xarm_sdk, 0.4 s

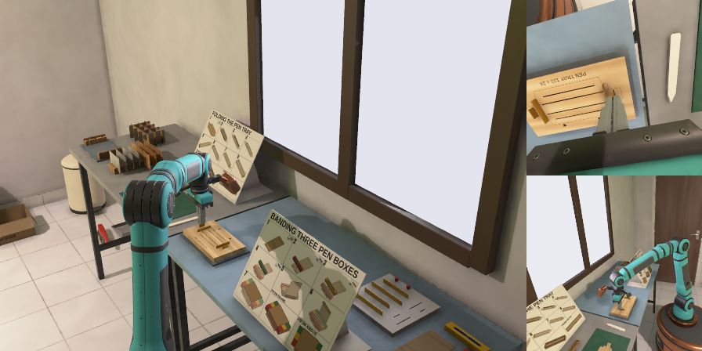R 360 607 63, 0 0 -100, -25 97 0, 1. Base. Camera -23 -1205 1115, 29 85 -43, 94 -34 -2
arm.set_servo_cartesian([359.8, 607.1, 63.3, -179.9, -0.2, -165.6])
arm.set_gripper_position(6)
base.move(0.0, 0.0, 0.0)

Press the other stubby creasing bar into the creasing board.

arm.set_servo_cartesian([360.1, 607.2, 52.0, -179.9, -0.2, -165.6])
arm.set_gripper_position(4)
